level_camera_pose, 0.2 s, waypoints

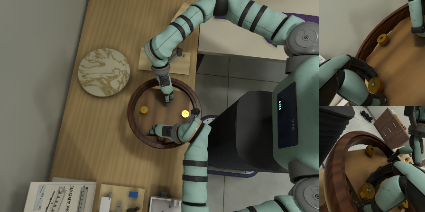R 41 856 276, -1 100 0, 22 0 -97, 36, tips 13 15 104, 20 63 105, 5 63 105. L 28 857 121, 1 100 1, 99 -1 -12, 35, tips 13 -15 104, 20 -63 105, 5 -63 105. Base. Camera 1841, 2 97 25, 100 -2 0
R510714319499600500522500403036t500500500i500500500m500500500 L507714280501600501599499488035t500500500i500500500m500500500 B500500500

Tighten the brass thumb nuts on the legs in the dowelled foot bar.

R510714319500600500554500416035i500499500m500501500 L507714280500600499598500522035t501500500i500499500
